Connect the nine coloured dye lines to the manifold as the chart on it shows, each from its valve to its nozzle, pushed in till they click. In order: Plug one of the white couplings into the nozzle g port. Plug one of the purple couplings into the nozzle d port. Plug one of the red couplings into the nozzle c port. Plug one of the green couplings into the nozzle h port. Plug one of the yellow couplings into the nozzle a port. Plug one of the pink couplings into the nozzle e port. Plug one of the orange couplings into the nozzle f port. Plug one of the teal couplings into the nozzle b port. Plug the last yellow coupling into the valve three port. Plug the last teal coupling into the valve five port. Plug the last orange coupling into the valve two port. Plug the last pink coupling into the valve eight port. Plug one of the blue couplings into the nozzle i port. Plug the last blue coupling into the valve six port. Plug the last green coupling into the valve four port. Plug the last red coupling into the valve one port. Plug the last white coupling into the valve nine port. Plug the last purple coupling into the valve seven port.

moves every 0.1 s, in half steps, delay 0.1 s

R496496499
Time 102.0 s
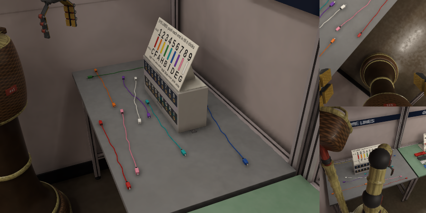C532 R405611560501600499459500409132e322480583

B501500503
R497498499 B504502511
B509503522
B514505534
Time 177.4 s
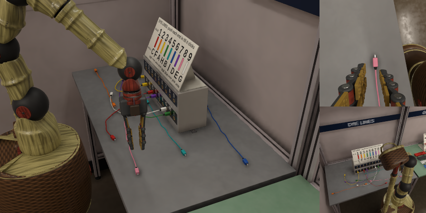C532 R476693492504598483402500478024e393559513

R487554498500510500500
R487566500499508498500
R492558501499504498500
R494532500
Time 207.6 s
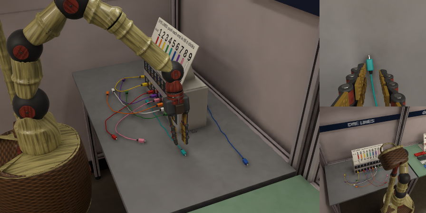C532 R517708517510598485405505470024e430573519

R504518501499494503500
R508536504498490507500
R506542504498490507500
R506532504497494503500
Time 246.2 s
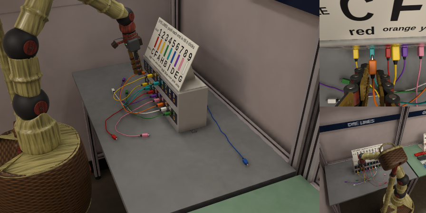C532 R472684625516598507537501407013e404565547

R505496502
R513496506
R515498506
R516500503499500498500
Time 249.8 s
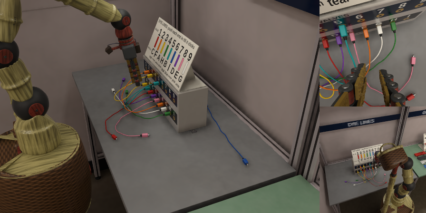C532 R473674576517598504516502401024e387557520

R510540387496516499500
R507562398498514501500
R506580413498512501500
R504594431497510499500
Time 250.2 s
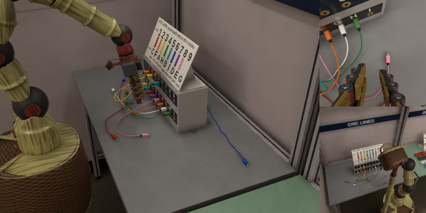C532 R475684554517599502505501400024e384557517

R503596448497508499500
R501584466
R499568484
R497544492
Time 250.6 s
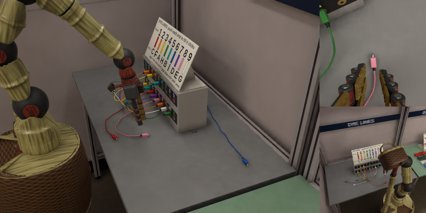C532 R476703545517599501500500400024e394561520

R497520497
hold
hold
hold
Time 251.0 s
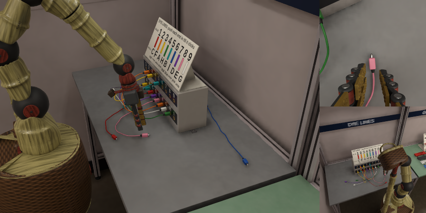C532 R476708544517599500500500400024e398562521

R501518497500498500500
R501536497500494500500
R499540498500494500500
R499532498
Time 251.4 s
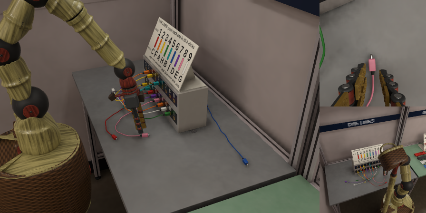C532 R476713544517599500503500400024e401564522

R499522498501498497500
R497514499
R497504499
hold
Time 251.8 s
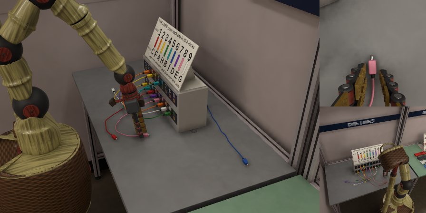C532 R476718545518598501504500400024e405566523

hold
R499498498500500500476
hold
hold
hold
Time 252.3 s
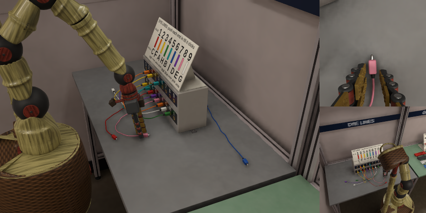C532 R476718545518598501504500400024e406566524

hold
hold
hold
hold
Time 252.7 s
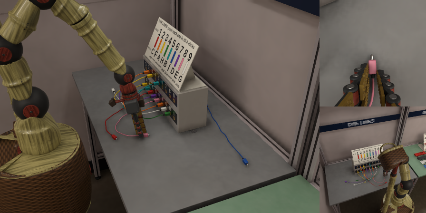C532 R476718545518598501504500400013e406566524

hold
hold
hold
hold
R499472498
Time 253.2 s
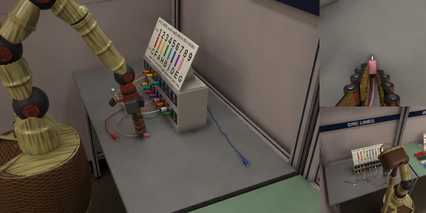C532 R476718545518598501504500400013e406566524

R499446498
R501416502500496500500
R505400509501494502500
R519392525501484502500
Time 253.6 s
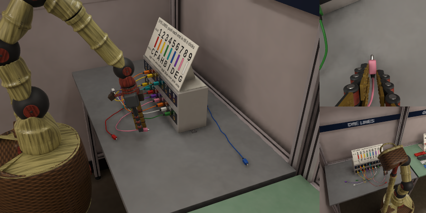C532 R476708545518598501505500400013e398562521

R531396542501476502500
R542400555500468500500
R548410560500466500500
R555444557500470500500
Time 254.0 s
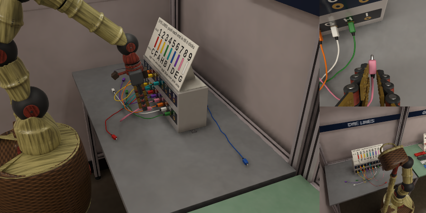C532 R482686553518598504521500402013e391558519

R560480551502478499500
R552512535502488499500
R536524517
R516518503
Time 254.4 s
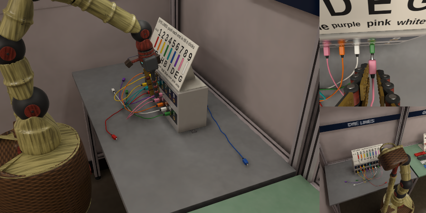C532 R494681564516599506537500407013e400559524

R501504497
hold
hold
hold
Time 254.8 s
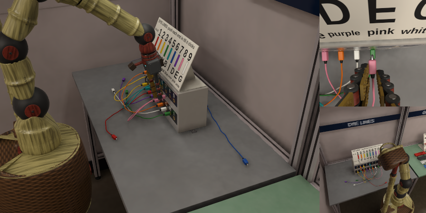C532 R496683564517598507537500407013e402560524

R506498500499498503500
R511496501499498504500
R515498501
R516502503
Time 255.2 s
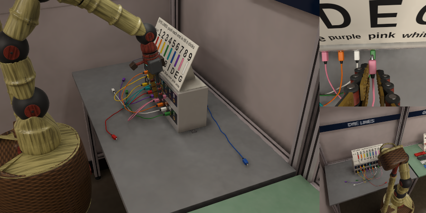C532 R497683565515599506538500407013e404560525

R514500504
R514496504
R522496507
R529498509
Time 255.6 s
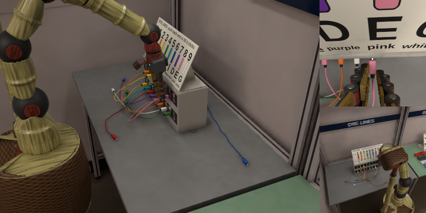C532 R500684566514599506538500407013e408561527

R529498509
R522498507
R510498503
R499498498
